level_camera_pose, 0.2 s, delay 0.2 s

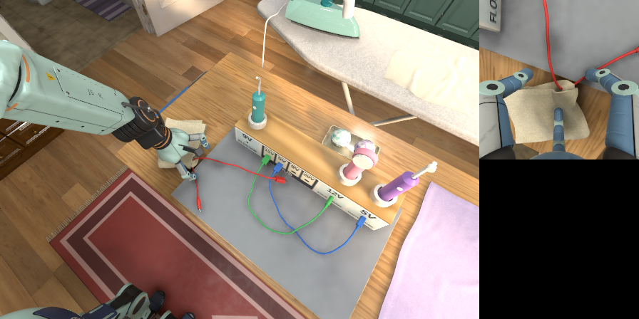R -161 627 324, 28 95 13, -75 30 -59, 92, tips 0 -54 146, 46 27 146, -48 26 147. Base. Camera 661, -3 89 45, 100 3 0
R460657331528595513425530441092t500500500i500500500m500500500 B500500500

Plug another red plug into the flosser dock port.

R460658332529595514426531441122t500496500i518513499m485512499
